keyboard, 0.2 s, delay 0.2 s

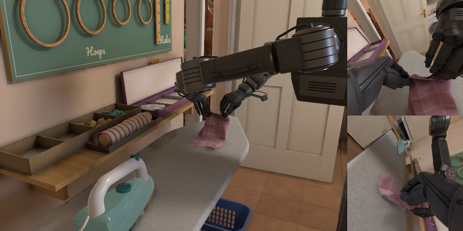R 220 380 1200, -44 89 9, -65 -24 -72, 0, tips 12 37 103, 17 47 106, 3 45 105, -11 41 102, -23 42 92. L 147 385 1243, 40 92 0, -21 9 -97, 0, tips 12 -33 106, 17 -44 106, 5 -42 107, -11 -39 102, -23 -40 92. Base. Camera 1366, 0 30 95, 100 0 0

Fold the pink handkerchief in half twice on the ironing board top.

-
